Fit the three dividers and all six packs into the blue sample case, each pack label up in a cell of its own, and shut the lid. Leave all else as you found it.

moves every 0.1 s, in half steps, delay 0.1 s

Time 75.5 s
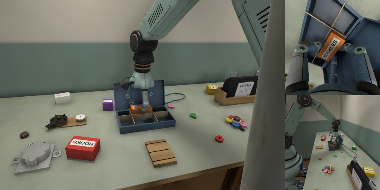C527 R504587393500600496472504596035t500468647i516516643m484516643e544474337

Rt500497500i503501500m497501500
Rt500495499i504502500m495502500
Rt500493499i513504502m487504502
Rt500494499i514503502m486503502
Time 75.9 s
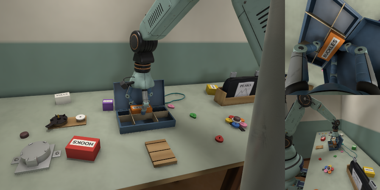C527 R504587393500600496472504596041t500465647i518517643m481517644e544474337

Rt500499500i512501502m489501502
hold
Ri503499501m498500501
hold
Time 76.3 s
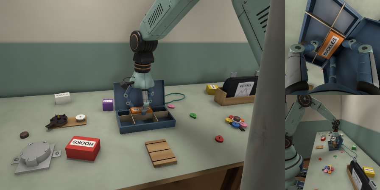C527 R504587393500600496472504596059t500461646i531519646m469519646e544474337

Ri501500501m498500501
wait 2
R501490498m498500501
R502478494
R500464492
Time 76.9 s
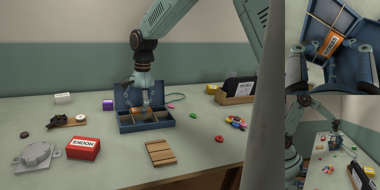C527 R504585392500600496472504596061t500462646i533519647m466519647e545473336

R495452488m501500500
R481456478
R465470468500498500500
R456484464500484500500
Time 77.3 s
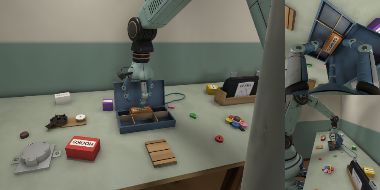C527 R501577389500600496472504596061t500462646i533519647m467519647e546470332

R451492464500470500500
R449496466500464500500
R445496467500464500500
R441496472500464500500
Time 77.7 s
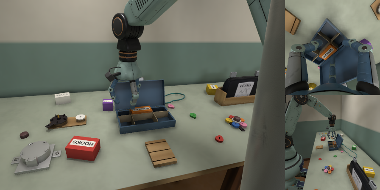C527 R491575381501600496452503588060t500462646i533519647m467519647e543469329

R440498478500462500500
R439500482500462500500
R437498488499464502500
R438498492499464502500
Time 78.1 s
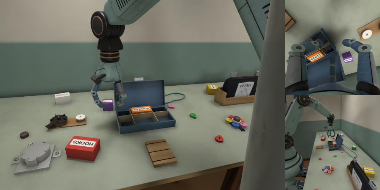C527 R477574376502600497430503571060t500462646i533519647m467519647e537472329

R437500496500462500500
R436500498500462500500
R438500500500464500500
R438502508500464500500
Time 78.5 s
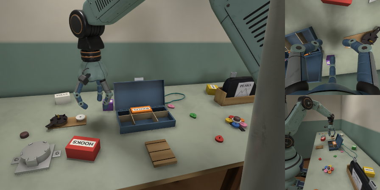C527 R464574375503600497413504548060t500462646i533519647m467519647e529477330

R438502515500464500500
R445504529500464500500
R454504540500462500500
R464506549500462500500
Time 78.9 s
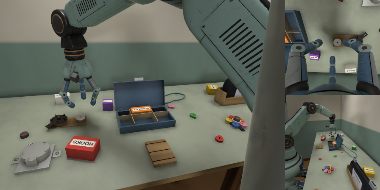C527 R451574380504600498403505522060t500462646i533519647m467519647e519486334

R471506556500464500500
R478506560500464500500
R486506560502466501500
R497508559502478501500
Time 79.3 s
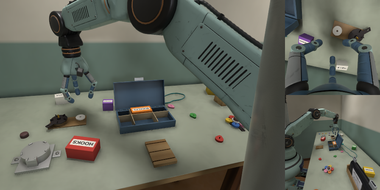C527 R445575392505600499400505494060t500462646i533519647m467519647e511500340

R507510558500490500500
R524514550
R541516540
R549516527
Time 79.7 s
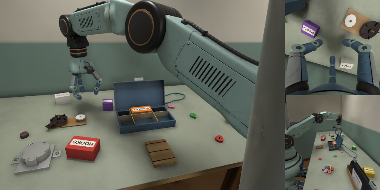C527 R449578404505600499401505487060t500462646i533519647m467519647e510510346

R547516519
R536510514
R525506509
R512504503
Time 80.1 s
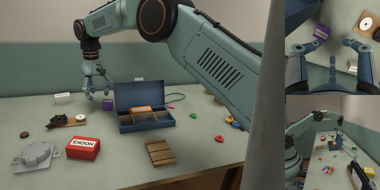C527 R458581408505600499401505487060t500462646i533519647m467519647e516505348

R504502501
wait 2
Rt500486501i495497501m506497501
hold
Rt500486500i495497500m506496500
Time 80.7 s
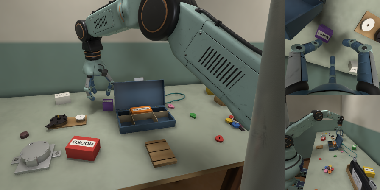C527 R459581408505600499401505487061t500459647i532519647m468519647e516504348

Rt500486499i493496500m507496499
Ri493496499m507496498
Rm505497499
hold
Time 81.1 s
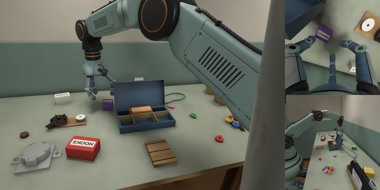C527 R458581408505600499401505487062t500441647i525515647m476514647e516504348

Ri498499500
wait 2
R500502500
R502504499
R505506497
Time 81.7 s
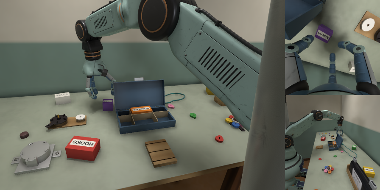C527 R458581408505600499401505487058t500438646i521512647m478513646e516504348

R507506498
R507508498
R505510495
R505508497
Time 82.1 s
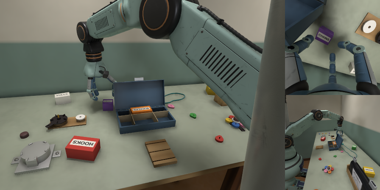C527 R460583407505600499401505487058t500438646i521512647m478513646e517502348

R507508496
R507510496
R505510497502500501500
R505508497
